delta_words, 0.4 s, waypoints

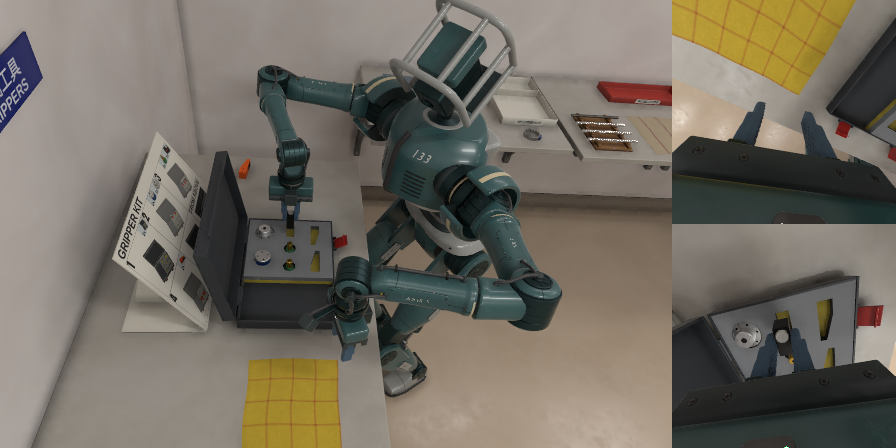R -42 908 917, 0 100 0, 100 0 3, 19. L 88 847 502, 0 100 0, -29 0 96, 50. Base. Camera 999, 6 71 70, 100 -9 0

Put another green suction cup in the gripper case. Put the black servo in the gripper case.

R right 1 down 13 close 6 L right 0 B500500500
